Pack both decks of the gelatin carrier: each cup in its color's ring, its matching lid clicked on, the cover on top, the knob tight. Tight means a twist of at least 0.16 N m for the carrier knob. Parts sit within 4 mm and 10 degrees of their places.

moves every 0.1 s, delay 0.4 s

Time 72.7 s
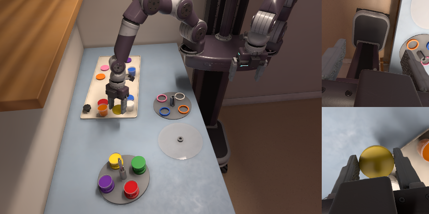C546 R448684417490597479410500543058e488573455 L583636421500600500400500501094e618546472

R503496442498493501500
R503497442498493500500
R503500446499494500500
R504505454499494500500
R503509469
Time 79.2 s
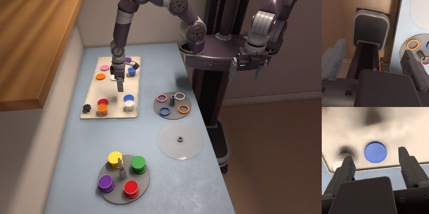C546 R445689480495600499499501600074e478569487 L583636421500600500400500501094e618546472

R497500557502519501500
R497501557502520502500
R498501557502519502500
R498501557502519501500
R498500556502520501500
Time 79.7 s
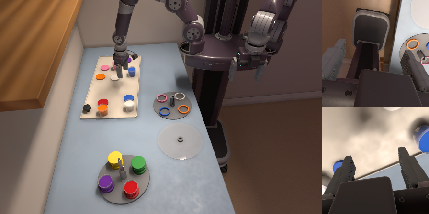C546 R443690512494600502536501593074e478570505 L583636421500600500400500501094e618546472

R498500556502520501500
R498500557502519502500
R498501558502519502500
R498502557502519501500
R497504552502518501500
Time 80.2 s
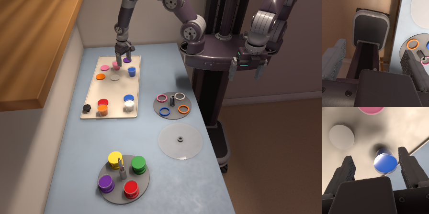C546 R442690538494600505564500577074e480575522 L583636421500600500400500501094e618546472

R498507544502516501500
R499510530502511501500
R499511518502506500500
R499507508
hold
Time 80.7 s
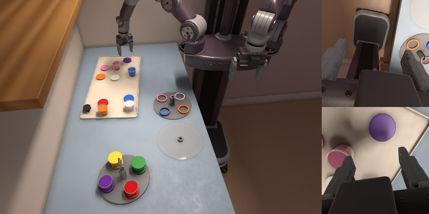C546 R440692567494599509585501552074e481584536 L583635422500600500400500501094e618546472

hold
hold
hold
hold
R501499498
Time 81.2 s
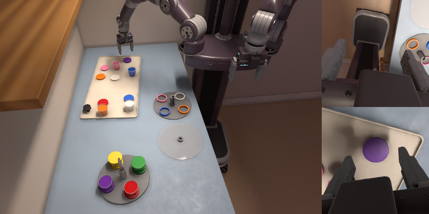C546 R440696573495599511589500545074e480588538 L583636422500600500400500501094e618546472

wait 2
R501499499
hold
R501501499
R501510498
R501520498
R500526498
R500526499
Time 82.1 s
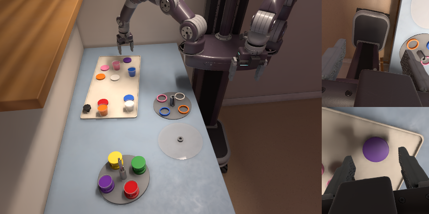C546 R440696573495599511589500545074e480588538 L583635422500600500400500501094e618546472

R501520499
R501513499
R500508500
R501506499500500501500
hold
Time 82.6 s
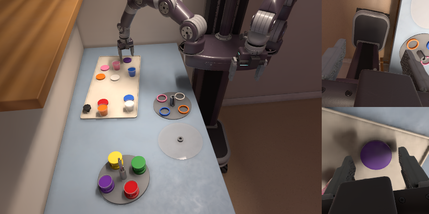C546 R439708573495599511589499545074e478598540 L583635422500600500400500501094e618546472

hold
hold
R500499500500500500470
hold
hold
